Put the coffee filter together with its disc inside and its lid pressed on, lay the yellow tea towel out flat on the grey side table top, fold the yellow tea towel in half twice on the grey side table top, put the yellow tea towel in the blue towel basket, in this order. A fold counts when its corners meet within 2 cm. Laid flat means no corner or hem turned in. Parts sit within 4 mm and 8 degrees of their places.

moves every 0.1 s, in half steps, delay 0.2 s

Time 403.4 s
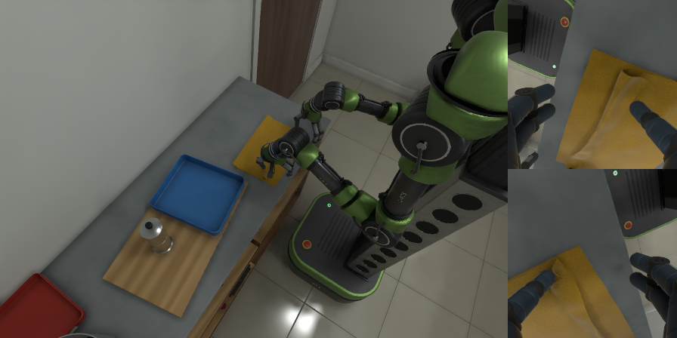C559 R563737437496598479564486425080t500451646i512548647m488548647e661690427 L530730390518598513405514527080t500549646i512453647m488453647e601690323

R515498480t500500499m500500499
R515498480
R516498482
R514500483
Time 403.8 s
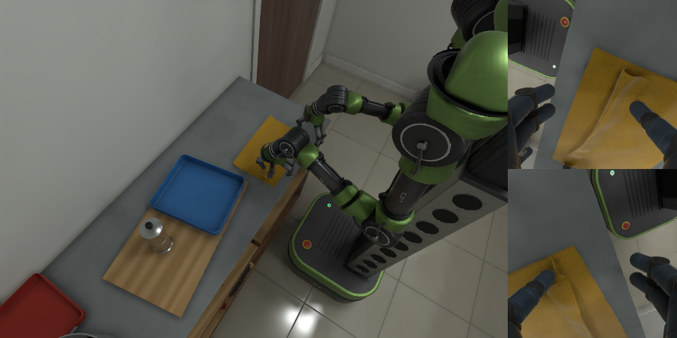C559 R565737433496598479564486425080t500451646i512548647m488548647e664690427 L530730390518598513405514527080t500549646i512453647m488453647e601690323

hold
hold
hold
hold
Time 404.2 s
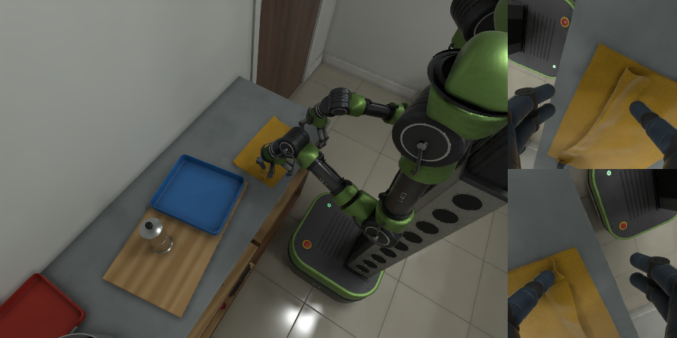C559 R567737430496598479564486425080t500451645i512548647m488548646e666689428 L530730390518598513405514527080t500549646i512453647m488453647e601690323

R502496499 L499500503t500499500
R502490499 L496500506t500497500i500503500m500503500
R500482500 L492500512t500496500i500504500m500504500
R497474499 L488500516t500498500i500503500m500503500
R496468500 L485500520i500501500m500501500
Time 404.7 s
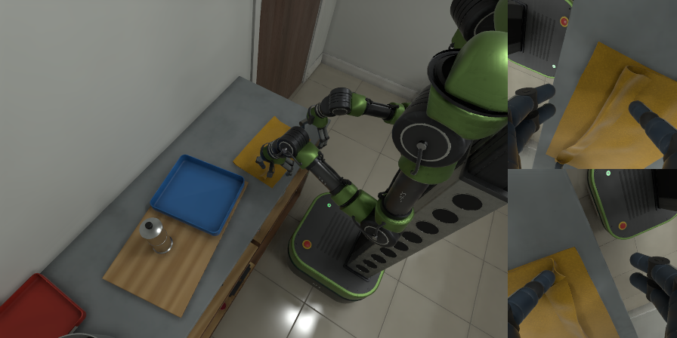C559 R567736430496598479564486425080t500451645i512548647m488548646e667689428 L530730391518598513405514527077t500548646i512454647m488454647e600690324

R489470500498500501500t500504500i500497499m500496500 L481500522t500492499i500506499m500506499
R477476502i500498500m500497501 L481500522t500497500i500503500m500503500
R463486501497500503500t500511500i500493500m500492500 L479500522501502502500t500495500i500505500m500505500
R453494503495500504500t500505500i500495500m500495500 L479500522t500498500i500502500m500502500
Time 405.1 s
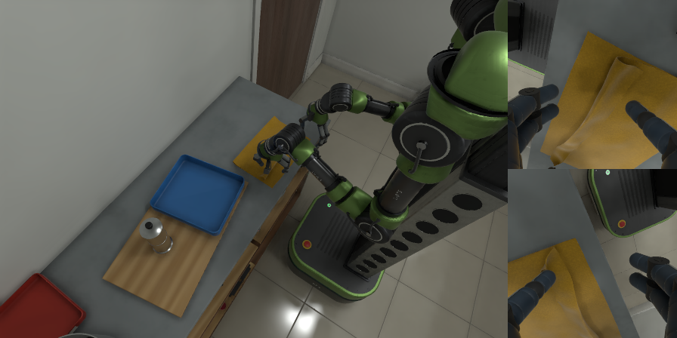C559 R566731430496598478564486425077t500453645i512546647m488546646e665690428 L527731395518598512405514527068t500543645i512458646m488458646e597690326

R447498504494500505500t500506500i500495500m500495500 L479500522t500491499i500506500m500506500
R448500506494500505500i500495500m500495500 L478500523t500497500i500503500m500503500
R450500505495500504500t500505500i500495500m500495500 L480500524t500495500i500505500m500505500
R450500505495500504500t500505500i500495500m500495500 L479502527t500496500i500505500m500505500
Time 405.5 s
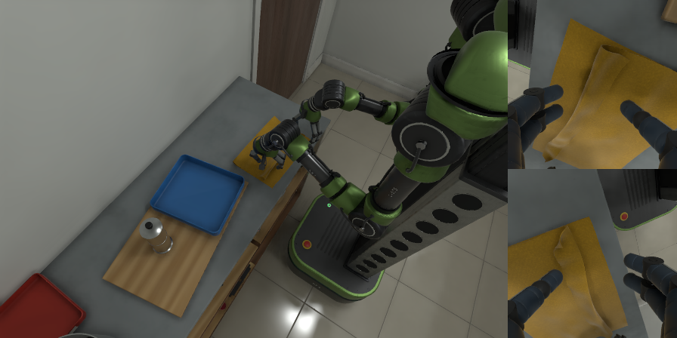C559 R558730431494597476565485425064t500460645i512541647m488540647e658691428 L523731399517598513405513528058t500537645i512462646m488462646e593691330

R448500506495500504500t500505500i500495500m500495500 L481502526t500495500i500505500m500505500
R446500502496498506500t500505500i500495500m500495500 L480506524t500495500i500505500m500505500
R448504501496498506500t500505500i500491500m500495500 L483510521501502502500t500495500i500505500m500505500
R453512503499500507500t500504500i500495500m500495500 L485516520502500504500t500495500i500505500m500505500
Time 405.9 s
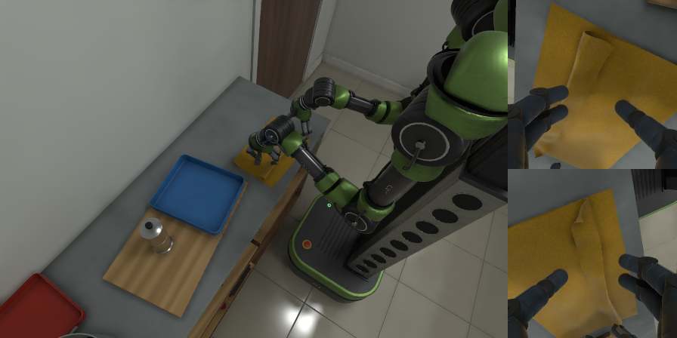C559 R549731432492596473565484426052t500466645i512535647m488535647e650691428 L519731403517598513405513528048t500532645i512467647m488467647e589691334

R459520505501502506500t500504500i500495500m500495500 L489518516502500505500t500496500i500505500m500505500
R471522504502502505500t500504500i500495500m500495500 L493516510t500498500i500502500m500502500
R483518501t500501500i500498500m500499500 L497512503502500504500t500492498i500506499m500506499
Rt500508499i500494499m500494499 Lt500498500i500502500m500502500
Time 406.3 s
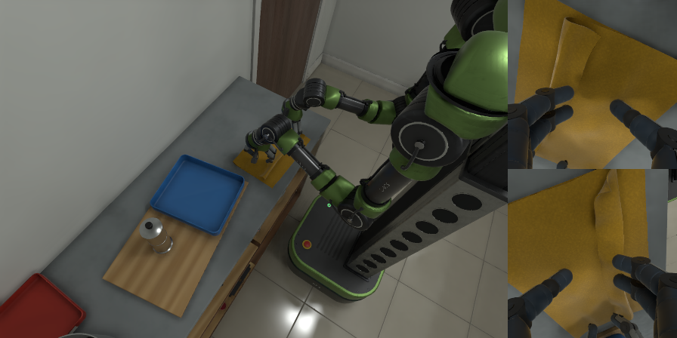C559 R540733433489595472566486426041t500471645i512529647m488529647e644691428 L516734407516598513405512528037t500527645i512473647m488473647e586691336

Rt500502500i500498500m500497500 Lt500493499i500506499m500506499
R500500500501500502500t500505499i500495499m500496499 Lt500503501i500499500m500499500
Rt500498500i500501500m500500501
Ri500501500m500501500 Li500498501m500498501
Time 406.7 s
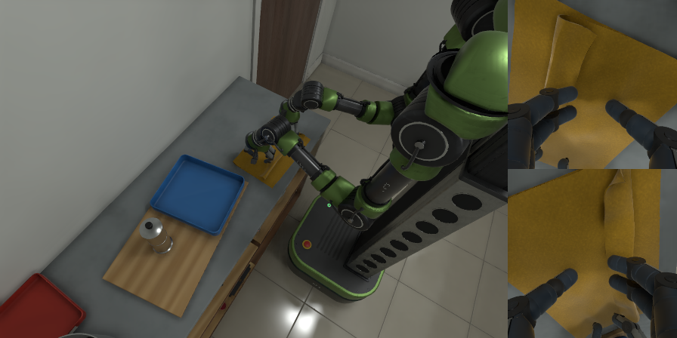C559 R539735433488595473566487426032t500475645i512524646m488524646e642691428 L516735407515598514405510528027t500522645i512477646m488477646e587691336

Rt500498501
R504502498t500498501i500502500m500501500 L502502499t500502500i500499500m500499500
R505510496499498498500 L503508501500502500500i500499500m500499500
R506516495 L504514498
R505520496499498498500 L504516498
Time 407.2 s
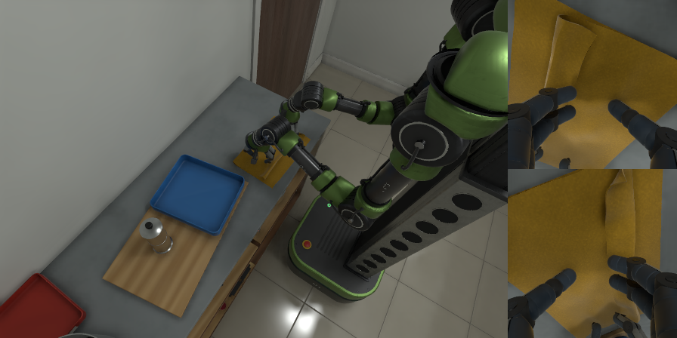C559 R538735433487595473566488426034t500474645i512525646m488525646e643691428 L516736407515598514405510528034t500526645i512475647m488475647e587691336

R504518498 L504514498
R502514499 L502510499
R502508499 L502506499
hold
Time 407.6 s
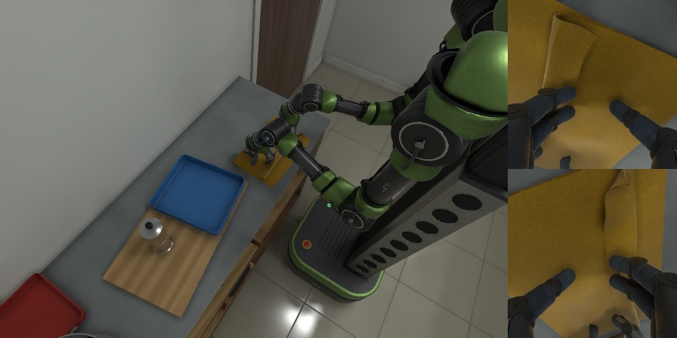C559 R539738432488595472566487426035t500473646i512526646m488525647e643691428 L516738407515598514405511529035t500527645i512474647m488474647e587691335

hold
hold
R502502499 L500502500499500498500
R502504499t500497500i500503500m500503500 Lt500503500i500497500m500497500
R504504498500498500500t500496500 L504502498500502500500
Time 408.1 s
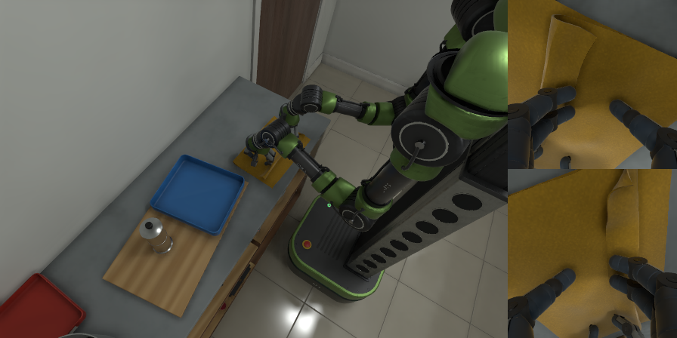C559 R539739432488595472566487426035t500473645i512526646m488525647e643691428 L516739407515598514405510529035t500527645i512474647m488474647e587691335

R507504497500494500500t500494500i500504500m500504500 L507500497501506502500t500505500i500496500m500496500
R509502496501494502500t500492500i500503500m500504500 L509500496t500506501i500496500m500496500
R509502496501494502500t500491500i500504500m500504500 L509500496503506501500t500507501i500496500m500496500
R508502494501494502500t500490501i500504500m500504500 L507500497503506501500t500508501i500496500m500496500
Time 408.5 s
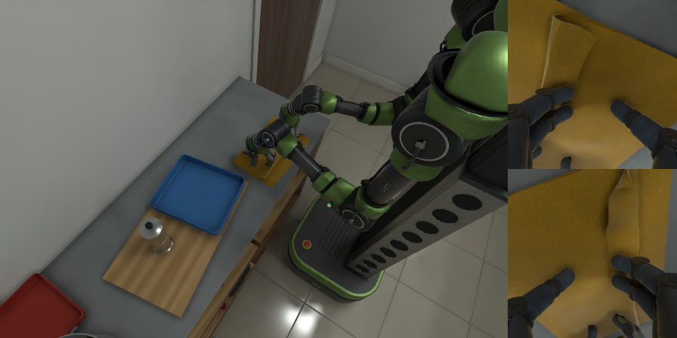C559 R539739432488595472567487427039t500472645i512529646m488528647e644691428 L517739407515598513405511530040t500529645i512472647m488472647e587691335

R506502495501494502500t500490501i500504500m500504500 L506500495503506501500t500508500i500496500m500496500
R506502495501494502500t500489501i500504500m500505500 L506500495501506502500t500509500i500496500m500496500
R506502495501494502500t500490501 L506502495501506502500t500508500
Rt500491501m500502500 Lt500505500i500498500m500498500
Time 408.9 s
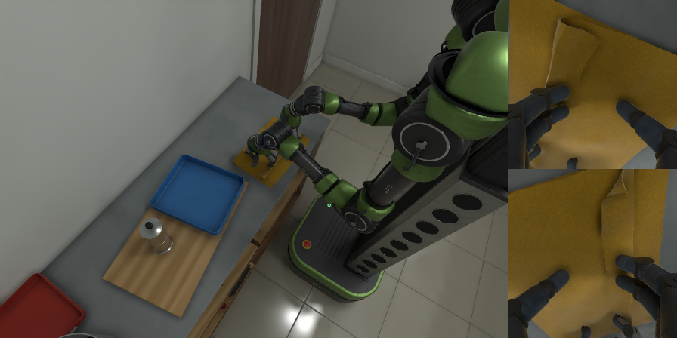C559 R541739431488595473570489430050t500466645i512533646m488533647e646691428 L518739406515598514406509534051t500535646i512467647m488467647e589691334

hold
L502500499i500501500m500501500
Rt500496500 Lt500496500i500504500m500504500
Rt500497500 Lt500491499i500506499m500506499
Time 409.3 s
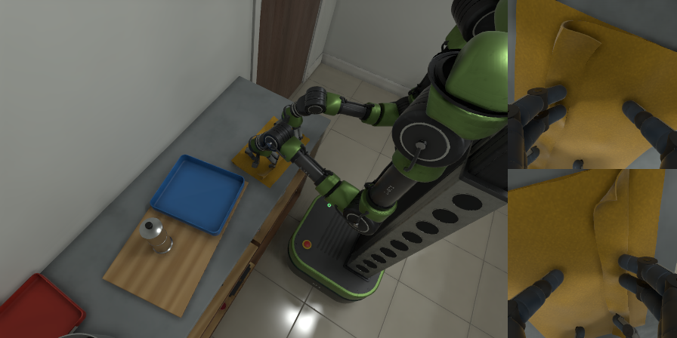C559 R542739431487596473572490431058t500460645i512535646m488536647e647691428 L519739405514598514407508536059t500541645i512465647m488465647e590691333

Lt500489499i500507499m500507499
Rt500498500 Lt500490499i500507499m500507499
Rt500498501 Lt500495500
Rt500499501 Lt500506501i500492501m500492501
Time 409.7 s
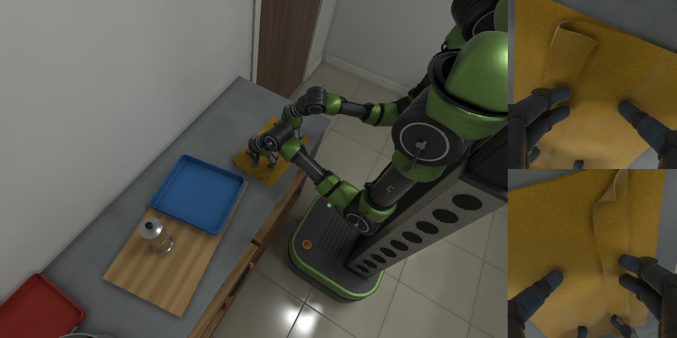C559 R541739431487596473572490431058t500460645i512535646m488536647e647691428 L518739405514598514407508536047t500534645i512470646m488470646e590691333

hold
hold
R502504499t500499500 Lt500504500
Rt500500501 Lm500499500
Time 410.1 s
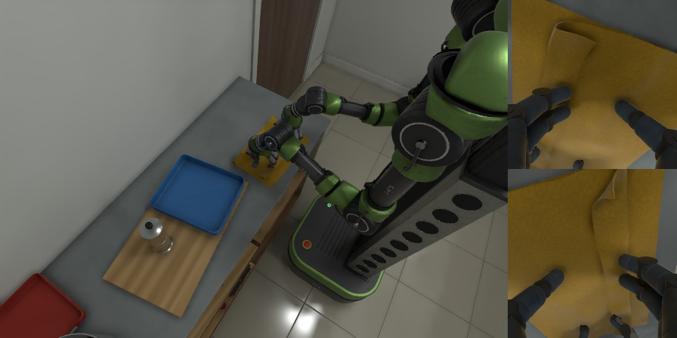C559 R541739431487596473572490431058t500461646i512535646m488536647e647691428 L519739405514598514407508536050t500534645i512467647m488467647e590691333

Rt500501500 Lt500502500
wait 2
R502502499501498502500
R499500498502496505500t500499500i500502500m500502500
R503500497502496505500 L504500498501500502500
R504498494t500503500i500499500m500499500 L504500498501502502500t500503501i500498500m500498500
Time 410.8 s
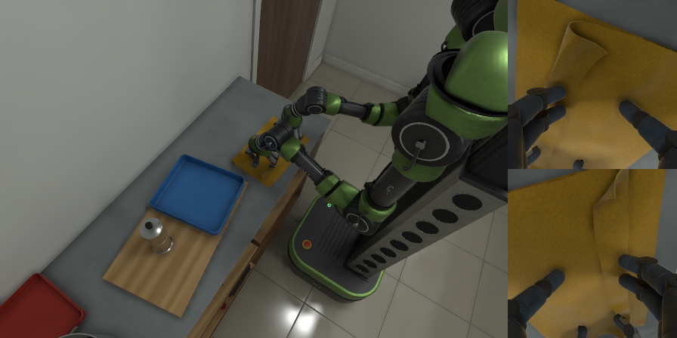C559 R541739431487596474572491431057t500462646i512535646m488536647e647691428 L518739405514598514407508536056t500537645i512464647m488464647e590691333

R507498492t500504500i500497500m500496500 L505500498
R507500492t500510498i500492499m500492499 L505500498t500504501i500497500m500497500
R507500492t500518496i500486498m500485498 L505502498500502500500t500504500
R507500492499500498500t500505500i500496500m500495500 L505502498t500505500i500497500m500497500
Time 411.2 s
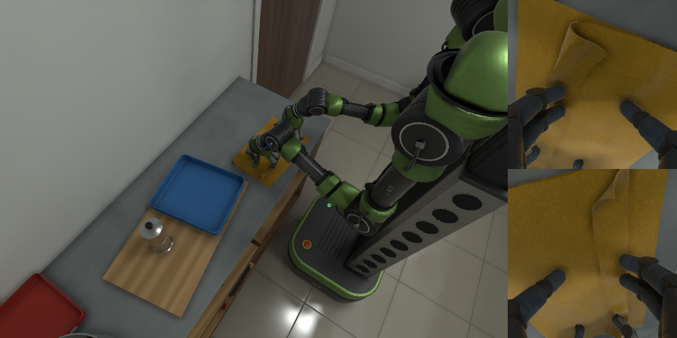C559 R542739430485596474574493433055t500463646i512535646m488536647e649691428 L519739405514598514407507537058t500539646i512463647m488463647e590691332

R509498491498500496500t500501501i500497501m500497501 L505502498500504500500t500505500
R509500491498500495500t500505500i500495500m500495500 L505502498t500506500i500497500m500496500
R509500491498500495500t500518495i500486497m500486497 L505502498m500497500
R507500492498500495500t500527489i500479493m500479493 L505502496t500506500i500497500m500497500
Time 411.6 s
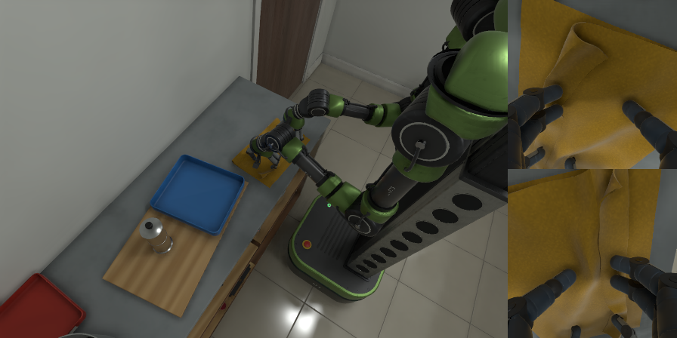C559 R543739429486596474573492433037t500473645i512527646m488527646e650691428 L520739405513598514408507538064t500542646i512460647m488461647e591691332

R507498492498498495500t500523490i500481494m500481493
R507498492497498493500t500515494i500486496m500486495 Lt500505499
R508498494t500485509i500510506m500510506 L501502497500500500500
R509498496498500496500t500492507i500504504m500504504 Lt500502500
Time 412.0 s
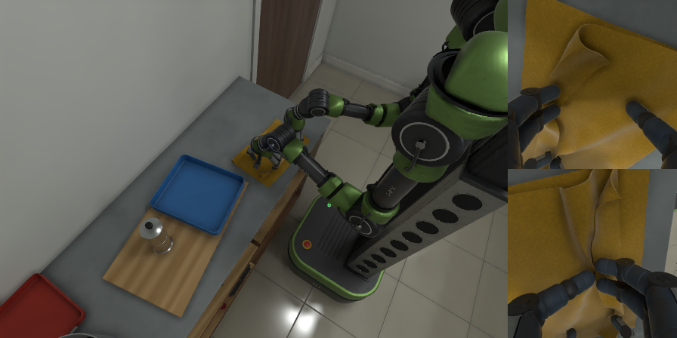C559 R544739428489596473573489433000t500497636i512509641m488508641e649691428 L520739404513598514408507539070t500545646i512458647m488458647e592691331

Rt500502501i500497500m500496500 Lt500501500
Rt500493504i500503502m500504502 L502500499
Rt500492503i500505502 L502500499500500500500t500499500
Rt500492504i500505503m500506503
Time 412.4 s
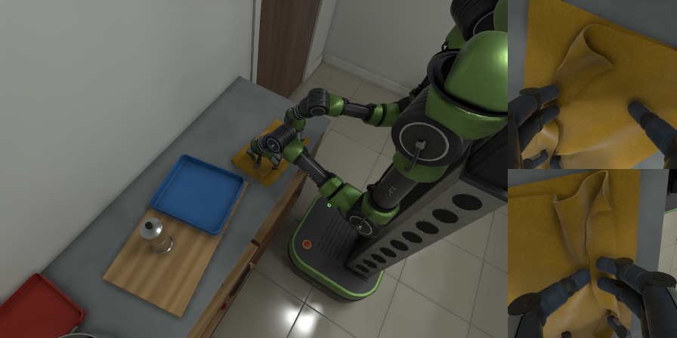C559 R545739427492596471573486433002t500491642i512511645m488510644e649691428 L520739404513598514408507539073t500547645i512457647m488458647e592691331

Ri500501501 Lt500498500
hold
Rt500504499i500496499m500496499 Lt500498501
Lt500498501
Lt500497501
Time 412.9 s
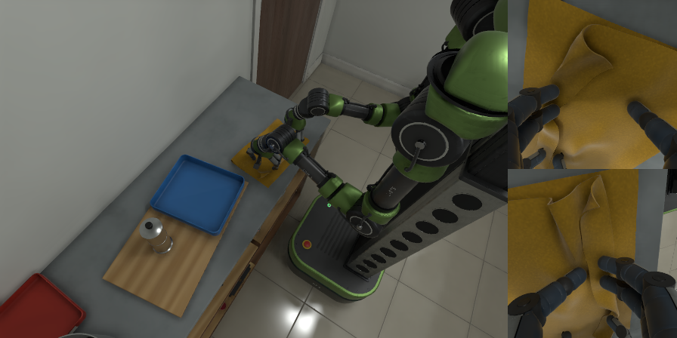C559 R545739427492596471573486433012t500485646i512514647m488514647e649691428 L520739404513598515408506539072t500546645i512457647m488458647e592691331

hold
Lt500497500
hold
R500500500500502500500t500499500i500501500m500501500
R497500503501504502500 Lt500498500
R494500505502504505500t500498501
R493498508502504505500t500496501i500503501m500503501
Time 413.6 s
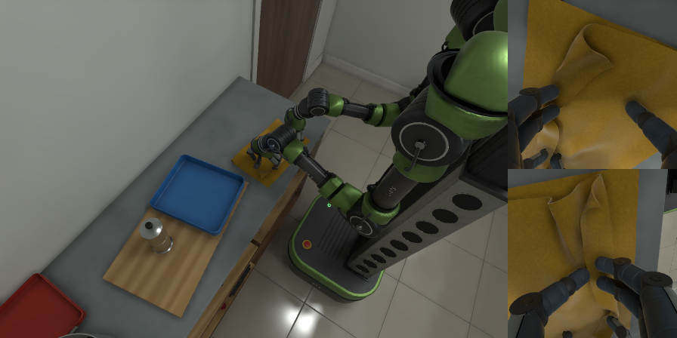C559 R545739427492596471573486433006t500489645i512511646m488511646e649691428 L520739404513598515408506539070t500544646i512457647m488458647e592691331

R493500508502504505500t500491501i500508501m500508501
R492500510502506504500t500489500i500510500m500511500
R492500510502506504500t500493500i500508500m500507500
R492500510502506504500t500488500i500513500m500509500
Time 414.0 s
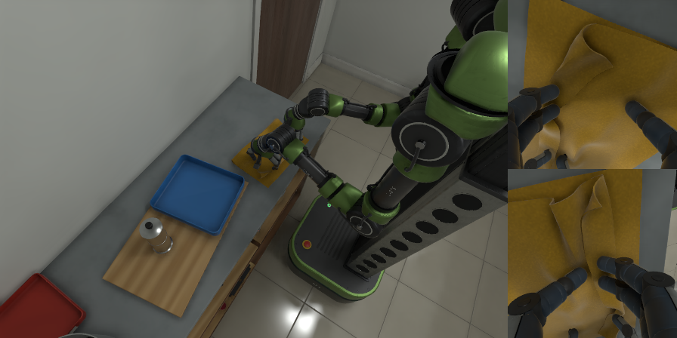C559 R544739428489596473572489431013t500484646i512515647m488514646e649691428 L520739404513598515408506539070t500544646i512457647m488458647e592691331

R493500508502504504500i500507500
R493500508502504504500t500485500i500509500m500510500 Lt500498499
R493500510502504504500t500489500i500505500m500507500
R494500511t500485499i500509500m500510500
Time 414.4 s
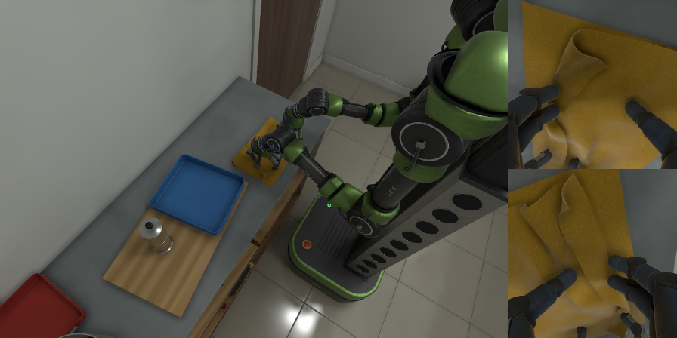C559 R542739430486596474570491429036t500473645i512527647m488525647e648691428 L520739404513598515408506539070t500544646i512457647m488458647e592691331

R494500511501504502500 Lt500499500
R493500510503504501500t500486499i500510500m500510500
R493500510t500489500i500508500m500508500 Lt500500501
R493500510t500488500i500509500m500509500
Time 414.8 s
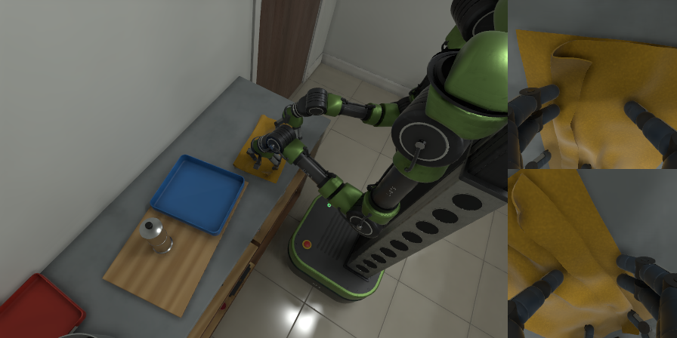C559 R541739432484595475568492427059t500458645i512535647m488535647e648691428 L520740404513598515408507539068t500543645i512457647m488458647e592691331

R495500509501500502500t500490500i500508500m500508500 Lt500501501
Rt500491500i500508500m500508500
hold
R502500499t500498500 Lt500502500
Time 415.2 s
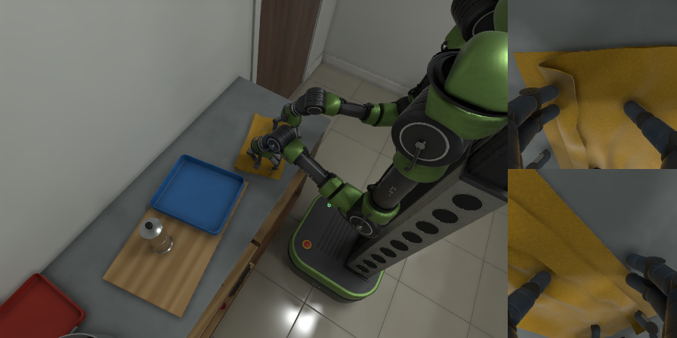C559 R540740433483596476567494426082t500445645i512545647m488545647e647691428 L520739404513598515408506539068t500543646i512457647m488458647e592691331

Rt500501500
Rt500503500 Lt500502500
Rt500504501 Lt500502500
Rt500505501
Rt500505501 Lt500502500
Rt500505500 Lt500502500
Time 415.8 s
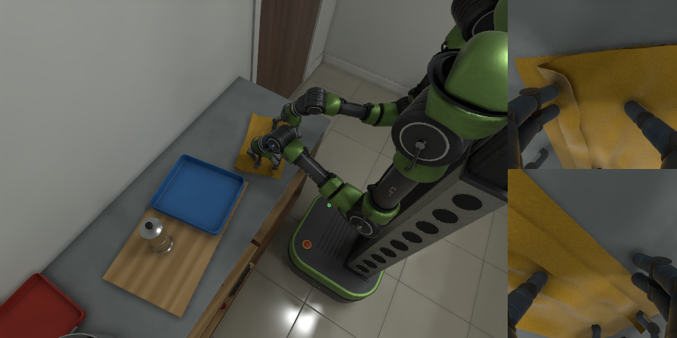C559 R539740434483596476568494426089t500443645i512550647m488550647e647691428 L520739404513598515408506539069t500543646i512457647m488458647e592691331

Rt500505500 Lt500503500
hold
hold
Rt500503501
R502498499 L501498497503500503500
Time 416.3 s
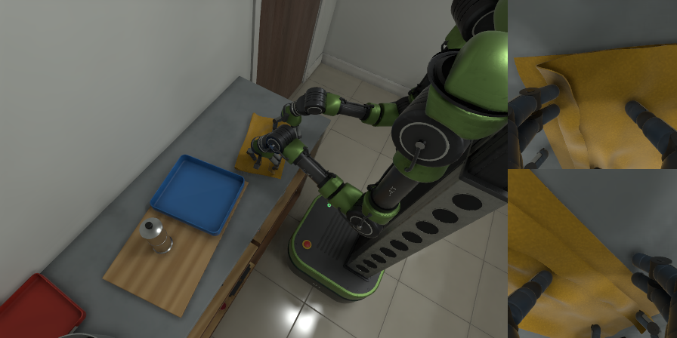C559 R539740434482596477568494426084t500448645i512550647m488550647e647691428 L520739404513598515408506539070t500545646i512457647m488458647e592691331

R502496499 L500496496506500508500
R501488497 L502490495508498514500
R501480497t500501500 L505486496512496521500t500499500
R499472498t500499500 L504486494513490520500t500498500
R500470500t500498500 L502490490512480517500
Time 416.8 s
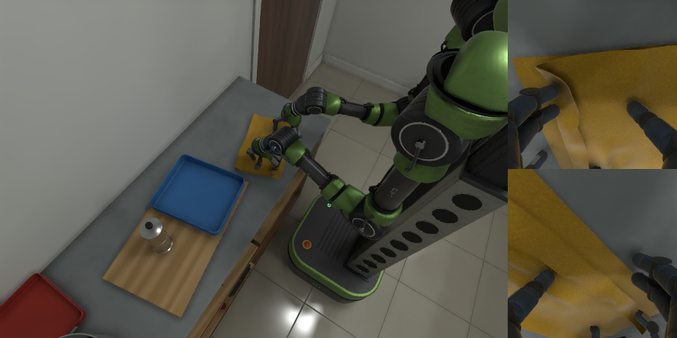C559 R540739434483596476567494426082t500451646i512550647m488550647e647691428 L520739404509598517408502539072t500546646i512457647m488457647e594691329

R502470505500504500500t500501500i500498500m500498500 L499492487511472510500
R505476515501510502500t500506500i500495500m500495500 L498496486509464505500
R505484526501518502500t500500499i500499500m500499500 L498498486508462503500t500498500i500502500m500502500
R506490532501522502500t500508499i500493500m500493500 L500498485507460501500t500494500i500505500m500505500
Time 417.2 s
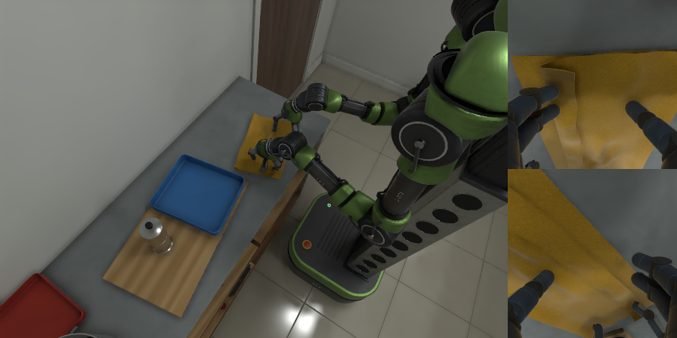C559 R539734434482596476567494426083t500450646i512549647m488549647e646691428 L520737403497597524405490529070t500545646i512457647m488457647e599690323

R506492537501526502500t500502500i500497500m500497500 L503498483504460500500t500498500i500502500m500502500
R507492541501528502500t500506500i500495500m500495500 L504500485504460500500t500493499i500505499m500505499
R507492541502528504500t500513499i500490499m500490499 L504502485504460500500t500499500i500501500m500501500
R507494541502528504500t500503500i500498500m500498500 L505502487506460499500
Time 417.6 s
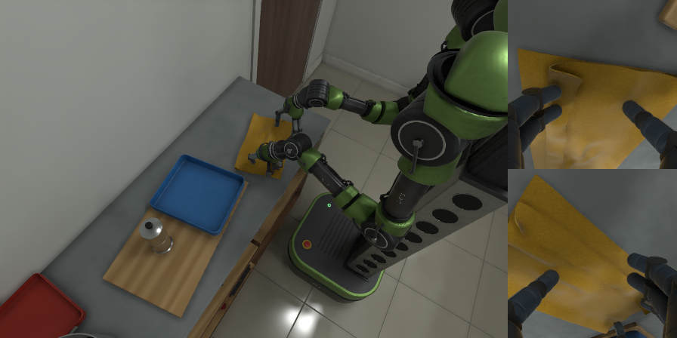C559 R540732439479595479558495419071t500456645i512544647m488544647e647691428 L520737400491596527401489506064t500541646i512460647m488460647e601689321

R509494540502528504500t500509499i500492500m500492500 L505502487506460499500t500500501i500501500m500501500
R509492540501528502500t500497500i500500501m500500501 L505500487506460499500t500499500i500502500
R509492540501528502500t500502500i500499500m500499500 L505500487505460498500t500498500i500501500
R507492541502528504500t500499501i500499500m500499500 L508502490505460498500t500491499i500506500m500506500
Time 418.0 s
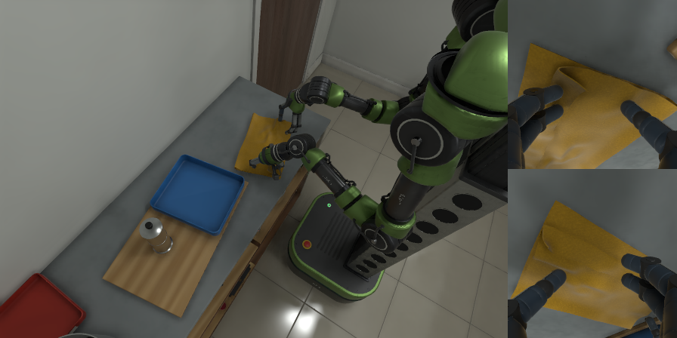C559 R541731446474595483544496410058t500463645i512538646m488538647e648691428 L520737398484595528402489482061t500539646i512461646m488462646e600689319

R508494538502528504500t500502500 L509502491505462498500t500499499i500501500m500501500
R509494540502528504500t500508499i500493499m500493499 L509502491507462497500t500491498i500508499m500507499
R511494539501528502500t500504500i500495500m500495500 L510500493508466494500t500498500i500503500m500503500
R511494539501528502500i500495500m500495500 L508500494508468494500t500496500i500503500m500503500
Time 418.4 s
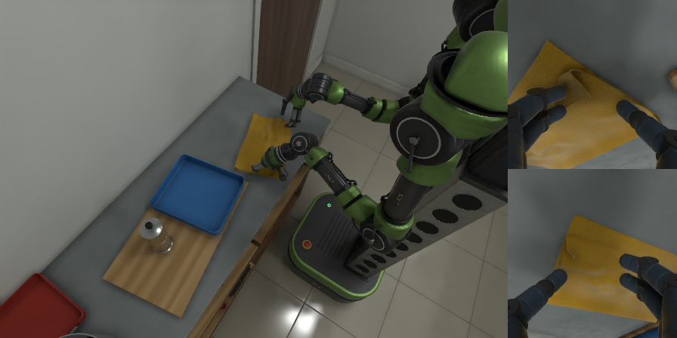C559 R542730453470595488528497404055t500464645i512536647m488536647e648691428 L521738396479594527409491459052t500534645i512465646m488465646e599689319

R507494536501528502500t500506499i500495499m500495499 L507500497508474494500t500490498i500508499m500508499
R507494534501528502500t500503500i500497500m500497500 L505500498505480496500t500500501i500501500m500500501
R507494530501524502500t500504500i500497500m500497500 L505498498503486497500t500494499i500506499m500505499
R505496522501518502500t500508498i500493499m500493499 L504498498t500502502i500501501m500501501
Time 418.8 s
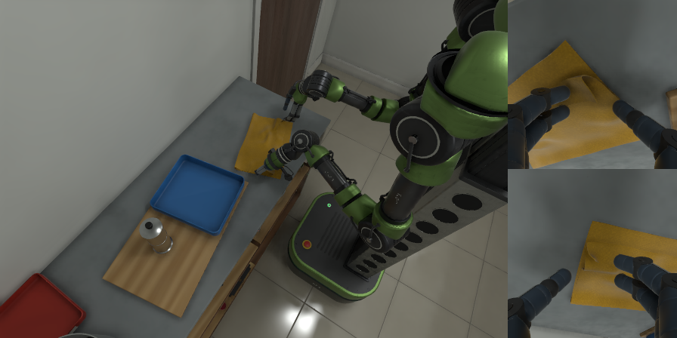C559 R543729460467594494512498401044t500470645i512530646m488530646e647691428 L522738395477593527419497442042t500529644i512470646m488470646e598689319

Rt500501500i500499500m500499500 Lt500496500i500503500m500503500
R502500505t500498501 Lt500503501i500500501m500500501
Ri500502501m500502501
Rt500497501
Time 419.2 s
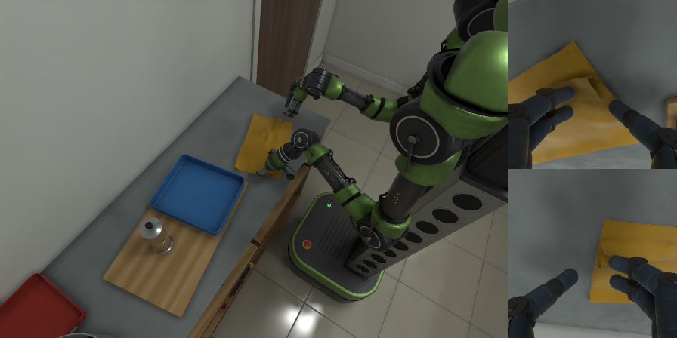C559 R544729465465594498500498400031t500477644i512525646m488525646e646691428 L523738395476593527423499437036t500526645i512473646m488473646e598690320

Lt500501500
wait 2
L503502497500494500500
L506504495501486497500
L508504494503480497500
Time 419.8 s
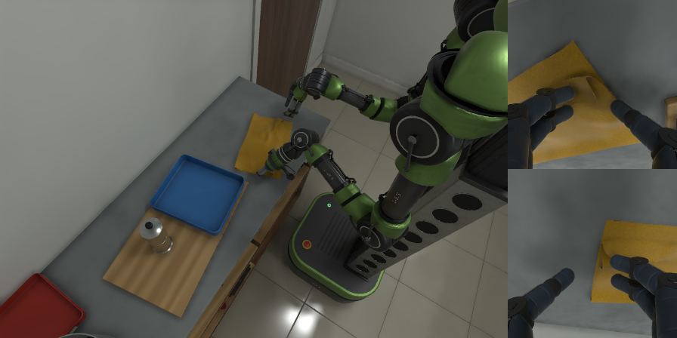C559 R544729465466594498500498400038t500472646i512527647m488527647e646691428 L522738395477593527423499437038t500528645i512473647m488473647e598690320

L510502493503478497500t500499500i500501500m500501500
L508502494501484497500t500497499i500503499m500503499
L508502499t500499500i500502500m500502500
L507500501500496500500t500497500i500503500m500503500
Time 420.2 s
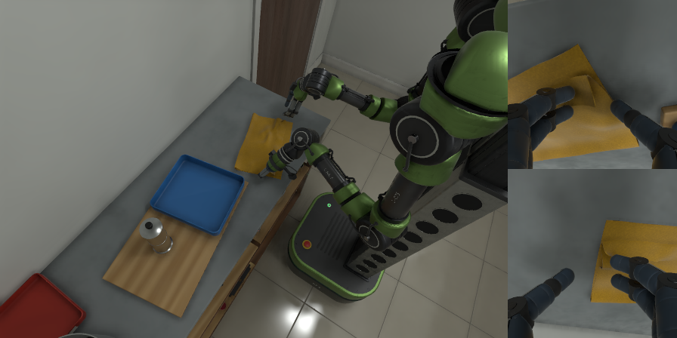C559 R544729465466594498500498400038t500472646i512527647m488527647e646691428 L523739394475594525429501430038t500528645i512473647m488473647e597690320

L508500503t500500501i500501500m500501500
L508500503t500497500i500502500m500502500
L508500503t500490497i500507498m500508498
L506498504502502499500t500495500i500504500m500505500
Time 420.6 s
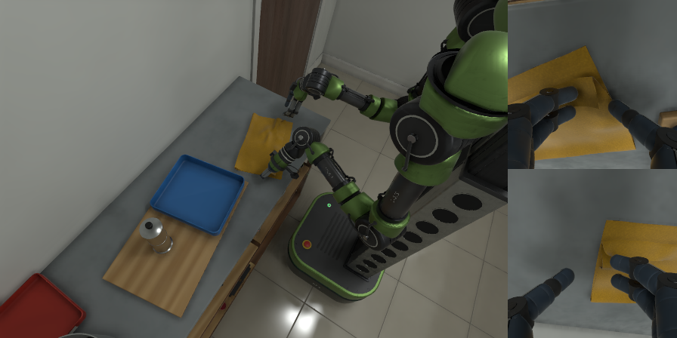C559 R544729465466594498500498400038t500472646i512527647m488527647e646691428 L524739394475594525432501427032t500525645i512477646m488475646e597690321

L506498504t500497501i500503501
L506498504t500499501i500502501m500503501
L506500504i500501500m500501500
L505500502501500502500t500492497i500505498m500506498
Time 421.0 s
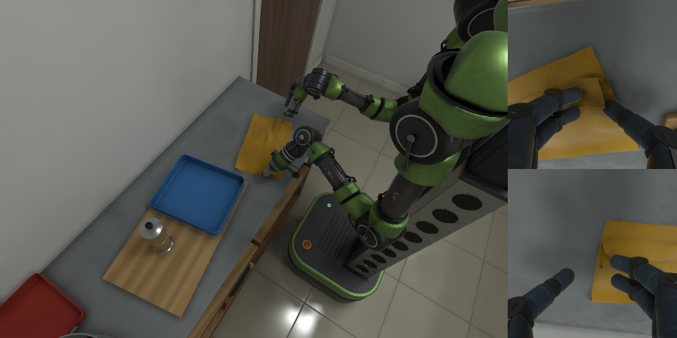C559 R544729465466594498500498400038t500472646i512527647m488527647e646691428 L525739395475594525432502427022t500520645i512481646m488480646e597690320

Lt500499500i500501500m500501500
Lt500496499i500503499m500503499
Lt500493498i500506499m500506499
Lt500486494i500511496m500512496
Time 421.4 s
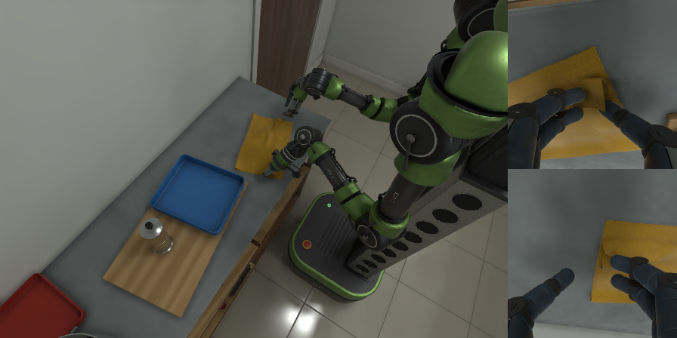C559 R544729465466594498500498400038t500472646i512527647m488527647e646691428 L526739395475593526431501427014t500515644i512484645m488484645e596690320

Lt500487494i500511496m500512496
Lt500493497i500507498m500507498
Lt500499501i500502500m500501500
Lt500503503i500500502m500498502
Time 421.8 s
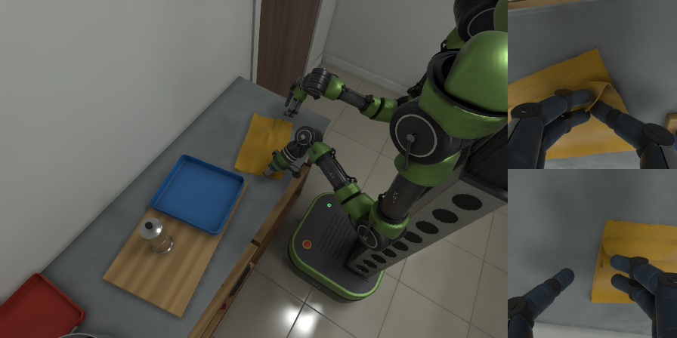C559 R544729465466594498500498400038t500472646i512527647m488527647e646691428 L526739395475593526431501427000t500505640i512492643m488493643e596690320

Lt500504503i500499501m500497502
Lt500504503i500499501m500497502
Lt500503502
Lt500502501i500499501m500498501
Lt500507502i500494502m500494502
Lt500502502i500499502m500499502
